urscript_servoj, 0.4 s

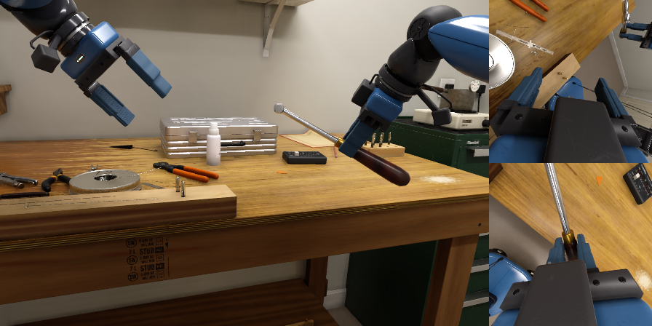R joints -8 11 97 6 -74 -46, 611 -120 119, 52 18 -83, 72 -62 32, 25. L joints 17 49 40 43 -101 -53, 674 245 187, 2 -70 -72, -65 -55 52, 94. Torso joints 832. Camera 74 265 243, 92 -31 -26, -31 -95 3
servoj([-0.1351, 0.1848, 1.6903, 0.1091, -1.2993, -0.8065]) # right
rq_move(188) # right
servoj([0.3045, 0.8602, 0.7043, 0.7506, -1.7561, -0.9328]) # left
rq_move(0) # left
set_torso([0.832])

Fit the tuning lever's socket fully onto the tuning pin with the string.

servoj([-0.2641, 0.1400, 1.7694, 0.1921, -1.2426, -0.3723]) # right
rq_move(255) # right
servoj([0.3051, 0.8588, 0.7067, 0.7508, -1.7567, -0.9326]) # left
